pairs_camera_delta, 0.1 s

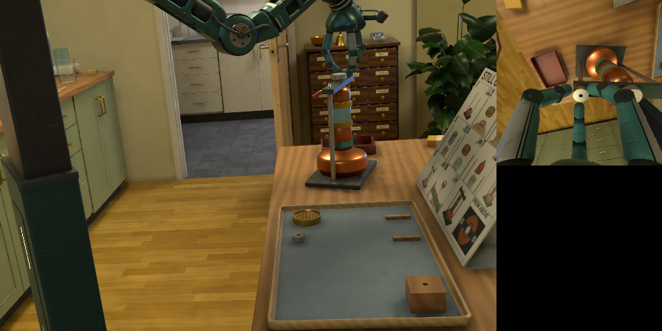R 250 -249 1443, 9 95 31, -79 25 -57, 30, tips 0 -22 152, 20 12 153, -21 12 152. Base. Camera 484, -9 -95 -30

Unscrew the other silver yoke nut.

position x=+0 y=+0 z=+0 rotation rx=+0.0 ry=-0.1 rz=+0.0 grip=-4 thumb thumb_x=+0 thumb_y=+4 thumb_z=+0 index index_x=+1 index_y=+0 index_z=+0 middle middle_x=+4 middle_y=-2 middle_z=+0 | base forward=+0 left=+0 turn_left=+0.0
